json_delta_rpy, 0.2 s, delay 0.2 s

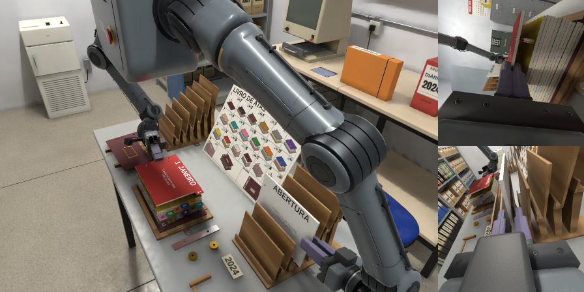R 209 -458 139, -2 99 -14, 98 -1 -21, 17. L 20 90 101, -14 -99 1, 0 -1 -100, 4. Base. Camera -231 -797 773, 40 72 -57, 88 -48 0

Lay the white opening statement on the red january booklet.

{"right": {"grip": 0.00}, "left": {"grip": 0.00}}
